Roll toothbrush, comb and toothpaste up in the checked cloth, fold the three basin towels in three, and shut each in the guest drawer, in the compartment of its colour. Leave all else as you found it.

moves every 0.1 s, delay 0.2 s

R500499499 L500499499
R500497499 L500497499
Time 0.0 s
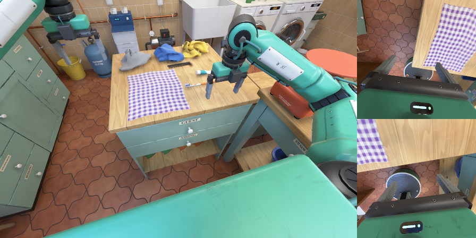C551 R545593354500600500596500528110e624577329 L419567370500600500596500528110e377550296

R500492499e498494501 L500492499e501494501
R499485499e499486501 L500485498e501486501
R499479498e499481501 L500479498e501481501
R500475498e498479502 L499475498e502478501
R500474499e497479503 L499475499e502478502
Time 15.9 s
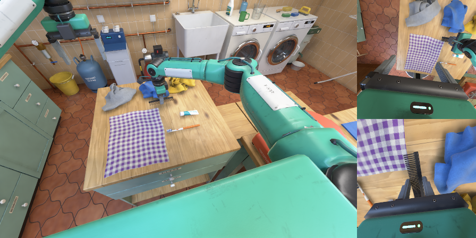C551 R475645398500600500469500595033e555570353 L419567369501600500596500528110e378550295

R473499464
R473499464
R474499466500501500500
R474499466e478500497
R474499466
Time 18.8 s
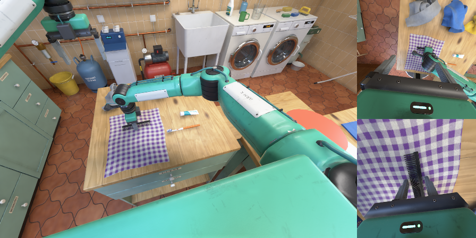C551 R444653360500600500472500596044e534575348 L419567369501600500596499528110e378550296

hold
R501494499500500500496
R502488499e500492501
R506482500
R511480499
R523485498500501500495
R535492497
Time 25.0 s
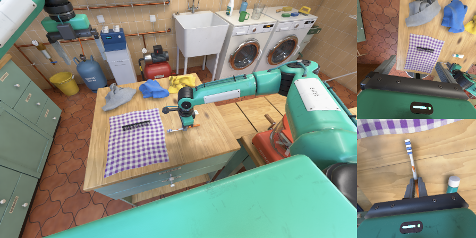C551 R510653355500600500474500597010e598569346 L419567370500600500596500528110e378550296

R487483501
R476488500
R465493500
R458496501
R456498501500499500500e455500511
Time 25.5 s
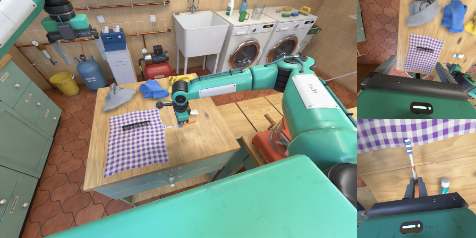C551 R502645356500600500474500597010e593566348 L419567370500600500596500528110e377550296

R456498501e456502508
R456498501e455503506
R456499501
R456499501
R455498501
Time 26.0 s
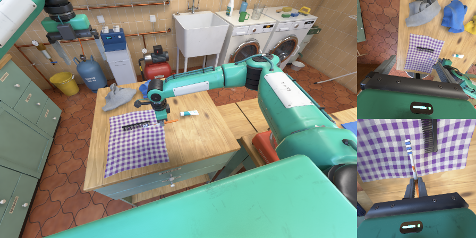C551 R478645357501600499473501596010e571566353 L419567370500600500596500528110e378550296

R455499500501499501500
R456500501
R461501501e459502494
R469504500e466504493
R481508500e478508494
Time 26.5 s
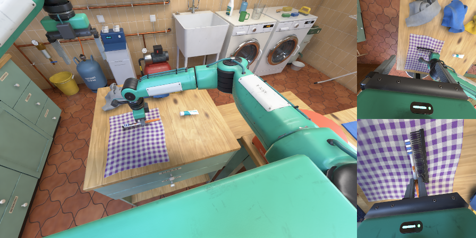C551 R454645357500600500472500596010e547569352 L419566370501600500596500528110e378550296

R492512499e488509496
R498511499
R500507500
hold
R501500499
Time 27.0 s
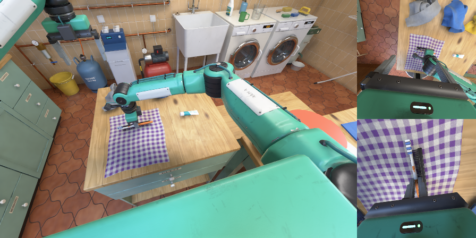C551 R446650357500600500472500596010e537573350 L419567369501600500596499528110e378551296

hold
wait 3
R502499499
hold
R502499500
hold
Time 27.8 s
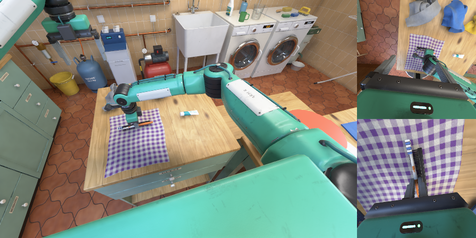C551 R447651358500600500472500596010e537573350 L419567369501600500596499528110e378551296

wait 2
R501500499
R501502499
R501503499
R501502499
hold
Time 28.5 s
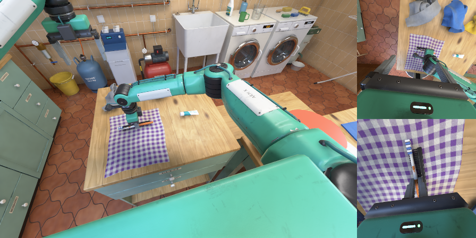C551 R447652358500600500472500596010e537574350 L419567369501600500596499528110e378551296

R501500499
hold
hold
hold
R501499499500500500510
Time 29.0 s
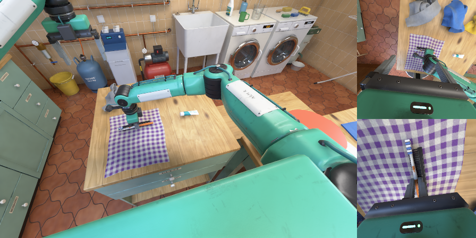C551 R447653358500600500472500596010e537574349 L419567369501600500596499528110e378551296

hold
hold
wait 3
R501495499
R501491499
R501485500
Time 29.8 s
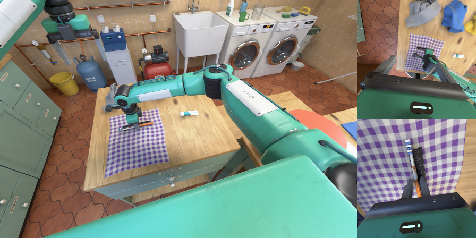C551 R447653358500600500472500596020e537574349 L419567369501600500596499528110e378551296

R501482500
R502483500
R502488499
R501494499
R501498499
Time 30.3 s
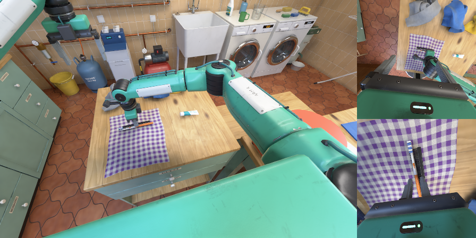C551 R447645358500600500472500596020e538571350 L419567369501600500596499528110e378551296

hold
hold
R511499503500500500528
R522499506
R534498511500501500500e528495506
R542498513
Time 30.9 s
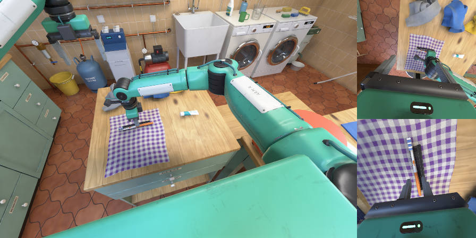C551 R450644359500600500472500596039e540570351 L419567370501600500596499528110e378551296

R546497514500502500500
R546498514
R545498515500502500500
R545498514e538495499
R546498514500502500500
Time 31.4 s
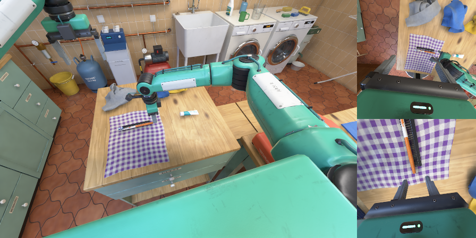C551 R472644366500600500475500597048e560568353 L419567369501600500596499528110e378550296

R546498514
R546498514499501499500
R545498514499502499500
R543500513500502500500e531498492
R539502512e527498492
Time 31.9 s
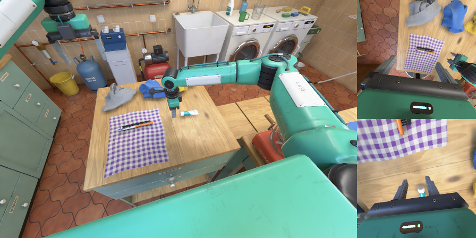C551 R496643374500600500477500597048e582566351 L419567370501600500596500528110e378550296

R529507509e518501494
R517513505
R509514503
R505511501
R502505500
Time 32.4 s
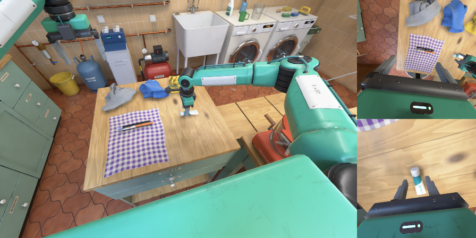C551 R512647380500600500479500598048e596566347 L419567370500600500596500528110e377550296

hold
hold
R500499499
hold
hold
R499499499500501500500
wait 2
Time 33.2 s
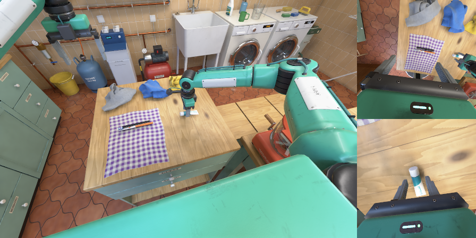C551 R513649380500600500479500598048e596567347 L419567370500600500596500528110e378550296

hold
R500501499500500500496
R500503499
R499505498
R499505498500500500496
R500505499
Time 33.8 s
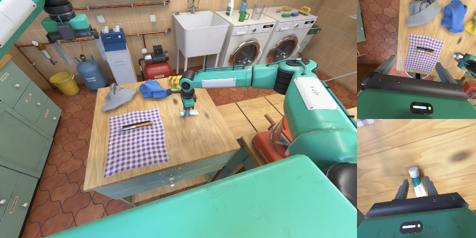C551 R513650380500600500480500598044e596568347 L419567370500600500596500528110e378550296

R500503499
R500501499
hold
hold
R500499499501500500496
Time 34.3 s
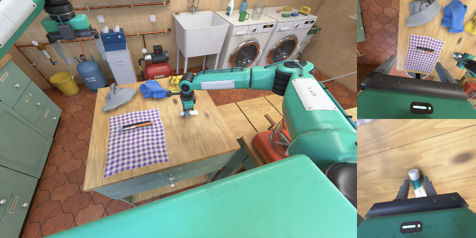C551 R512653380500600499480501598040e595569347 L419567370500600500596500528110e378550296

hold
R500499499500500500496
hold
R500499499500500500496
hold
R500499499500500500496
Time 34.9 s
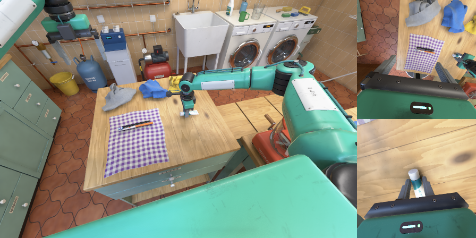C551 R512653380500600500480500598032e595569347 L419567370500600500596500528110e378550296

hold
R500499499500500500496
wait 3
R500495499
R500490499
R499484499
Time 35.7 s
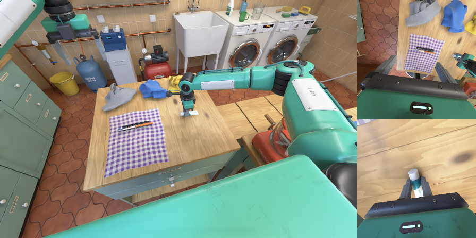C551 R512653380500600500480500598026e595569347 L419567370500600500596500528110e378550296

R497480498
R491481497
R484484495
R473490491500499499500e477496508
R463495489500498500500e468497510
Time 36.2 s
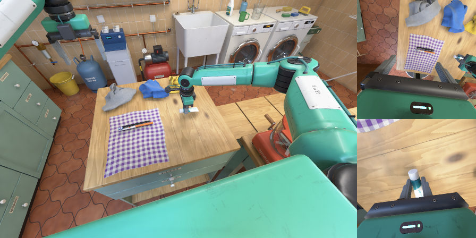C551 R510645380500600500480500598026e595566347 L419567370500600500596500528110e377550296

R457498488500498500500
R457498487
R457498487500499500500
R458498488
R457498488501498501500e458501504
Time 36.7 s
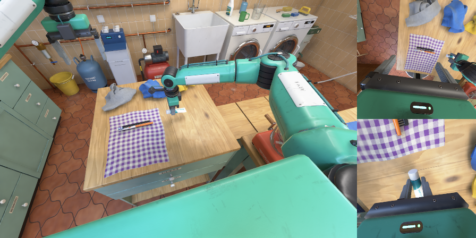C551 R492643374500600499478501597026e579565352 L419567370500600500596500528110e378550296

R457499487
R458499486500498500500
R459499487
R458498487500499500500
R458498487501499501500
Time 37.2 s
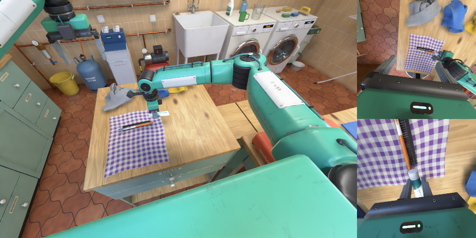C551 R468642368500600500475500597026e558567353 L419567369500600500596500528110e378550296

R458499488501498501500e458501493
R460500489
R470503491
R482508494
R492512497
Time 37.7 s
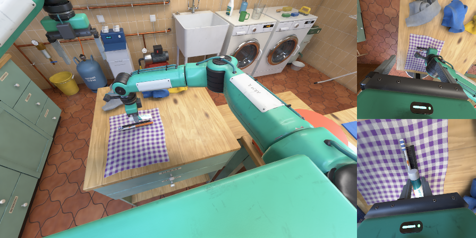C551 R445642362500600500472500596026e536568350 L419566369501600500596499528110e378550296

R498513499
R500511499
R500507499
R500503499
hold
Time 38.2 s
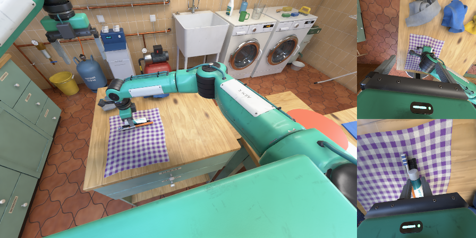C551 R440648360500600500472500596026e530572348 L419566369501600500596499528110e378550296

hold
hold
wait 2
R502498500
hold
hold
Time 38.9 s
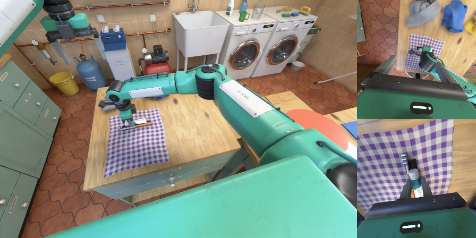C551 R440649360500600500472500596026e530573348 L419566369501600500596499528110e378550296

hold
R501500499
hold
R501501499
R501501499
hold
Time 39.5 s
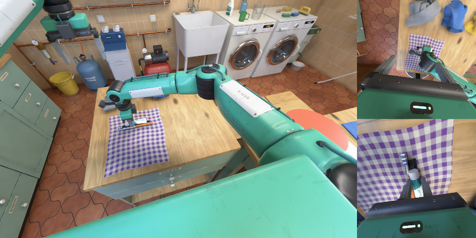C551 R440649360500600500472500596026e530573348 L419566369501600500596499528110e378550296

hold
hold
hold
R502500499500499500514
R502500499500499500508
R501500499500500500496
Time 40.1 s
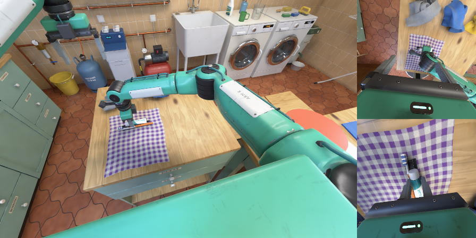C551 R440650360500600500472500596026e530573348 L419566370501600500596499528110e378550296

R501500500
hold
hold
hold
R501500499500500500503
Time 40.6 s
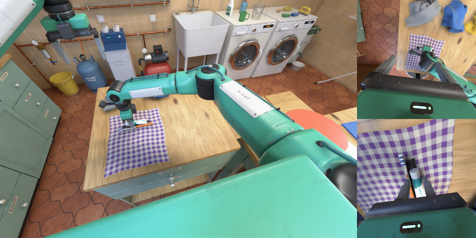C551 R440650361500600500472500596036e530573348 L419566370501600500596499528110e378550296

R501500499500500500503
R501500499500500500496
hold
hold
hold
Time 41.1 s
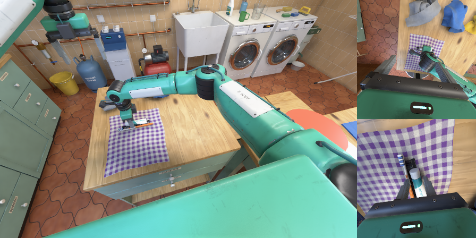C551 R440650361500600500472501596038e530573348 L419566370501600500596499528110e378550296

hold
hold
hold
hold
R501496499501500500496 L501505499500504500460e498498498
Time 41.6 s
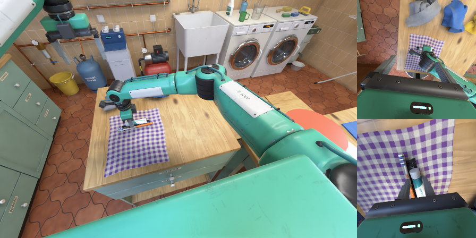C551 R440650361500600499472501596034e530573348 L419566370501600500596499528110e378550296

R502490499 L501513499500508500460e496494497
R502483499 L501521499500512500460e494494495
R502480500 L501527500501515500460e492495492
R503483502 L501528500501517500472e493497493
R505489504 L501526500500517500500e497504498
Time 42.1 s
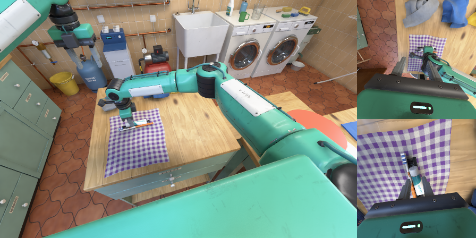C551 R440646360500600500472500596030e531572348 L419574370501600500599499515048e376549294

R507493508 L501525500500517500500
R510497511 L502526500500518500500
R510499512 L502526501500518500500
R510499511 L502525501500517500500
R510499510 L502525501500517500500
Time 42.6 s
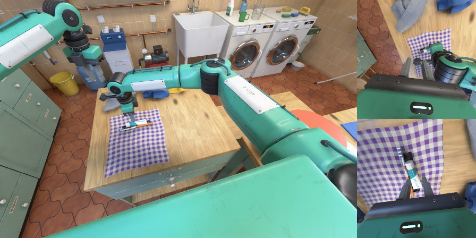C551 R443642365501600500472500596030e533569349 L420589370501600500598499482030e373552291

R510499510 L501524501501518500500
R510499511 L501525500500518500500
R510499511 L501524500500517500500
R510499511 L502525501500517500500e503509503
R510499510e505499501 L502524501501517500500
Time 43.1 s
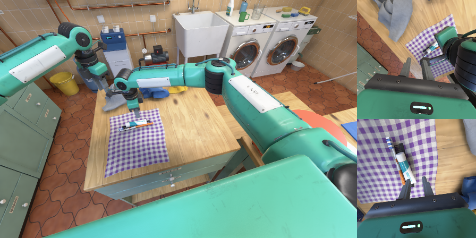C551 R448642371500600500472500596030e537569350 L420604371501600500587499451030e373559291

R510498510 L501523501501517500500
R510498511 L501524500500517500500
R510500510 L502526500500517501500
R510500510 L502525501500517501500
R509500509 L502525500500517500500
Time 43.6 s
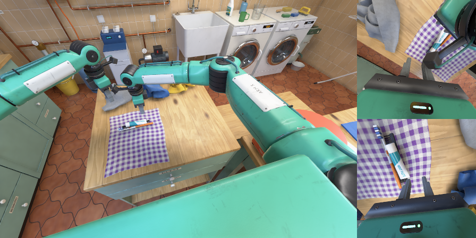C551 R453641377501600500472500596030e541568351 L420617372501600499567499425030e373564291

R508500508 L501526500501516500500
R505502506 L502528500501514500500
R502504503 L502530500500512500500
R501505501 L502531499500511500500
R501505501 L502530499500510500500e506511503
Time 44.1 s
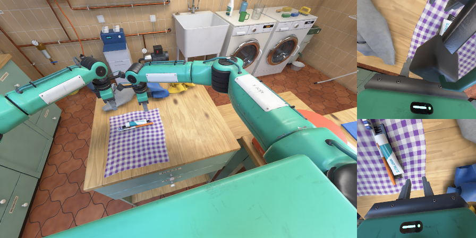C551 R456643382500600500472500596030e543569351 L421632373500600500542500409030e374571291

R501504500 L502525499500508500500e506509503
R502503499 L501516500501505500500
R502501499 L501508499501503500500
hold
L501499499500500500500
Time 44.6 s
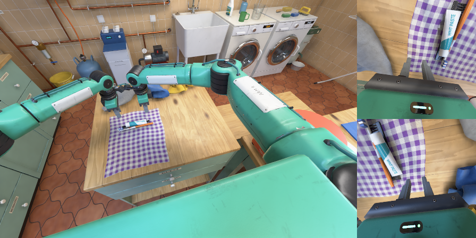C551 R457645382501600500472500596030e543570351 L421646373501600500528500404030e376577291

hold
R501500499
R501504500 L500503500
R500508501 L500508501
R500513501 L500514502
R500516501 L500516502
R501514500 L500514501
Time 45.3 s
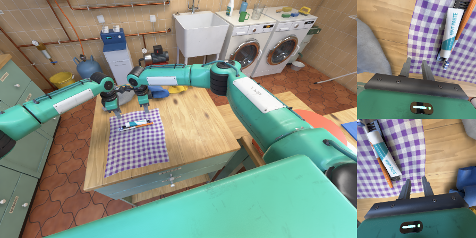C551 R456647383501600500472500596030e542572351 L421648373501600500528500404030e376579292

R501509499 L501509500
R501505499 L501505499
R501503499 L500502499
Re497500499 L500503499
hold
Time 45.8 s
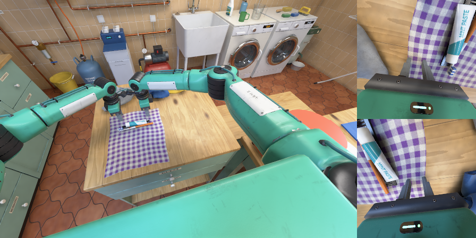C551 R456654383501600500472500596030e541576350 L421654374501600500528500404030e378582292

hold
R501501498499500500497 L501503498500500500497
R501501497 L501503497
R502501496 L501503495
R502501495500500500497 L501503495499500500497
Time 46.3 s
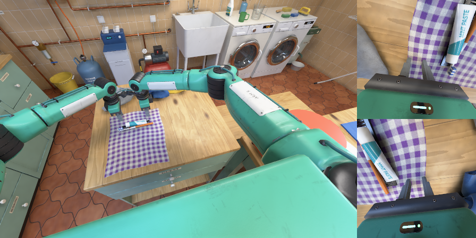C551 R456654383500600500472500596030e540575350 L421654374501600500528500404029e378582292

R502501495 L502503495
R502501496500500500497 L502503495500500500497
R502501496 L502503495
R502501496499500500497 L502503495499500500497
R502501496 L502503495
